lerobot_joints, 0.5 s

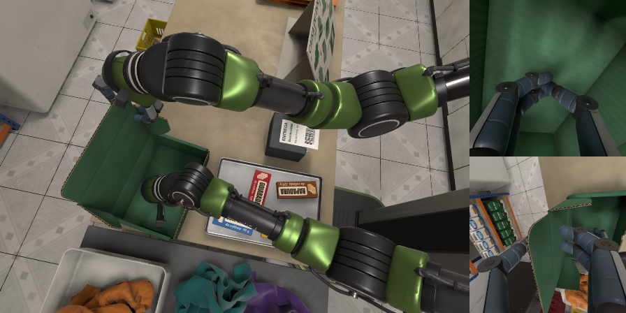R joints -21 52 66 -27 -58 -154, 835 -5 291, 42 -3 -90, -90 7 -43, 34, tips 0 -26 146, 12 25 147, -12 25 147. L joints -11 39 50 -21 -43 -145, 785 109 16, 18 -5 -98, 96 22 17, 0, tips 0 -1 141, 12 -2 143, -12 -1 145. Torso joints 591. Base. Camera 590 201 727, 3 -34 -94, -97 -24 5
{"right_j1.pos": -20.8, "right_j2.pos": 52.2, "right_j3.pos": 66.2, "right_j4.pos": -26.9, "right_j5.pos": -58.4, "right_j6.pos": -153.6, "right_grip.pos": 27, "right_thumb_x.pos": 0.0, "right_thumb_y.pos": -26.4, "right_thumb_z.pos": 145.6, "right_index_x.pos": 11.5, "right_index_y.pos": 24.9, "right_index_z.pos": 146.7, "right_middle_x.pos": -11.5, "right_middle_y.pos": 24.7, "right_middle_z.pos": 146.5, "left_j1.pos": -11.1, "left_j2.pos": 39.2, "left_j3.pos": 50.0, "left_j4.pos": -21.4, "left_j5.pos": -43.0, "left_j6.pos": -145.2, "left_grip.pos": 0, "left_thumb_x.pos": 0.0, "left_thumb_y.pos": -1.1, "left_thumb_z.pos": 141.4, "left_index_x.pos": 11.5, "left_index_y.pos": -1.7, "left_index_z.pos": 142.8, "left_middle_x.pos": -11.5, "left_middle_y.pos": -0.8, "left_middle_z.pos": 144.5, "t1.pos": 590.8, "forward.pos": 0.0, "left.pos": 0.0, "turn_left.pos": 0.0}

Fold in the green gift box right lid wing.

{"right_j1.pos": -21.7, "right_j2.pos": 49.0, "right_j3.pos": 72.8, "right_j4.pos": -26.8, "right_j5.pos": -62.2, "right_j6.pos": -154.7, "right_grip.pos": 27, "right_thumb_x.pos": 0.0, "right_thumb_y.pos": -26.6, "right_thumb_z.pos": 146.0, "right_index_x.pos": 11.5, "right_index_y.pos": 25.3, "right_index_z.pos": 146.8, "right_middle_x.pos": -11.5, "right_middle_y.pos": 24.4, "right_middle_z.pos": 146.5, "left_j1.pos": -10.9, "left_j2.pos": 39.7, "left_j3.pos": 46.7, "left_j4.pos": -21.4, "left_j5.pos": -41.1, "left_j6.pos": -144.4, "left_grip.pos": 0, "left_thumb_x.pos": 0.0, "left_thumb_y.pos": -17.9, "left_thumb_z.pos": 130.8, "left_index_x.pos": 11.5, "left_index_y.pos": 11.2, "left_index_z.pos": 137.0, "left_middle_x.pos": -11.5, "left_middle_y.pos": 14.3, "left_middle_z.pos": 136.4, "t1.pos": 589.9, "forward.pos": 0.0, "left.pos": 0.0, "turn_left.pos": 0.0}
